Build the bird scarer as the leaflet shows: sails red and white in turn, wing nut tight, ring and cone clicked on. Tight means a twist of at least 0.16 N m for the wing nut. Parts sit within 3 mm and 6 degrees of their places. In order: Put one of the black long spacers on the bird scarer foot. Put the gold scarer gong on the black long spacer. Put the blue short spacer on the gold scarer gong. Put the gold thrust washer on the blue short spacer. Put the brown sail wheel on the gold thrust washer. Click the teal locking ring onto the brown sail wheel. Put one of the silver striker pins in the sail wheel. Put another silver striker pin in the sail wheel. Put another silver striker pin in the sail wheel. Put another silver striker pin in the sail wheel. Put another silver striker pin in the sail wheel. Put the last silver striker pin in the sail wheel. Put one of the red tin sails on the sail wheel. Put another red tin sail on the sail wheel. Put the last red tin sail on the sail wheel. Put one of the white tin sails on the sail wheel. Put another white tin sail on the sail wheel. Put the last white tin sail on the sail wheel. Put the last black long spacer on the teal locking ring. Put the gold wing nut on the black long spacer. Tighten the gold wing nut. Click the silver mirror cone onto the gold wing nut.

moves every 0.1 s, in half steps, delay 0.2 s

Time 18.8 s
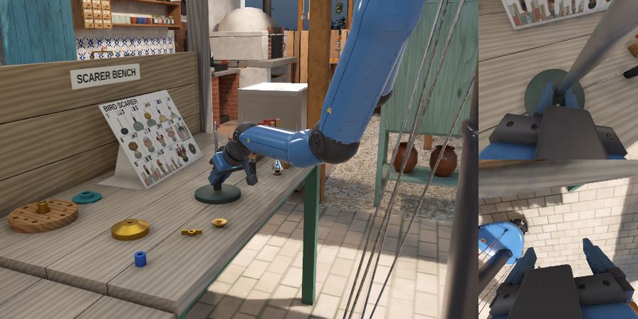C516 R603583662500600500534500594094e601537583 L479600561459571557581500559022e545545460

L499504499
L499504499
hold
hold
L500500500
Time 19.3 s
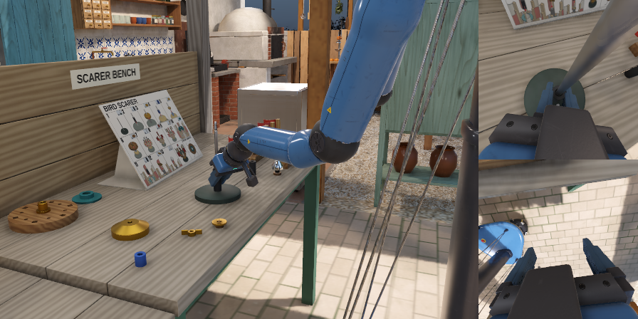C516 R603583661500600500534500594094e601537583 L479600561459571557581500559022e545545460

hold
hold
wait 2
L500500500500500500518
hold
hold
